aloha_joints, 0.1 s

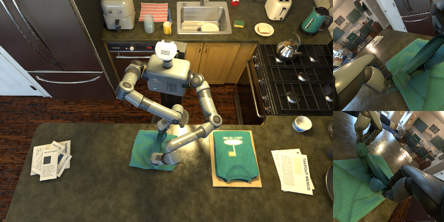R joints 116 25 -95 96 -86 98 -38, 418 57 151, 0 0 -100, 60 -80 0, 0, tips 15 35 124, 24 49 124, 6 49 126, -14 43 57. L joints 67 47 -48 86 102 -75 -39, 621 69 154, 1 0 -100, -7 100 0, 1, tips 16 -32 124, 24 -49 124, 6 -50 126, -13 -48 121. Torso joints 691. Base. Camera 907 214 1459, -44 -12 -89, -24 97 -1
[1.171, 0.826, -0.839, 1.500, 1.773, -1.306, -0.687, 0.01, 0.016, -0.032, 0.124, 0.024, -0.049, 0.124, 0.006, -0.050, 0.126, -0.013, -0.048, 0.121, 2.033, 0.431, -1.659, 1.667, -1.502, 1.718, -0.670, 0.00, 0.015, 0.035, 0.124, 0.024, 0.049, 0.124, 0.006, 0.049, 0.126, -0.014, 0.043, 0.057, 0.691, 0.000, 0.000, 0.000]

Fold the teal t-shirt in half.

[1.146, 0.840, -0.837, 1.510, 1.770, -1.297, -0.700, 0.00, 0.023, -0.075, 0.102, 0.022, -0.025, 0.111, 0.006, -0.036, 0.117, -0.013, -0.047, 0.121, 2.022, 0.393, -1.664, 1.640, -1.509, 1.711, -0.659, 0.00, 0.023, 0.079, 0.101, 0.022, 0.027, 0.113, 0.006, 0.028, 0.112, -0.013, 0.043, 0.057, 0.691, 0.000, 0.000, 0.000]
